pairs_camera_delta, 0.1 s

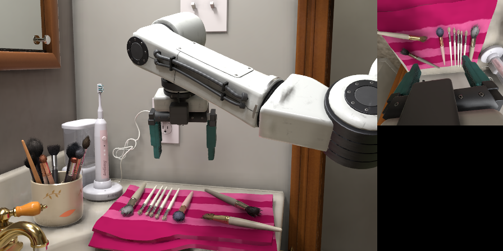R -8 49 806, 4 90 44, -99 -2 13, 94. Camera 322, 0 -99 -15

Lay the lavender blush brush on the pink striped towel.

done
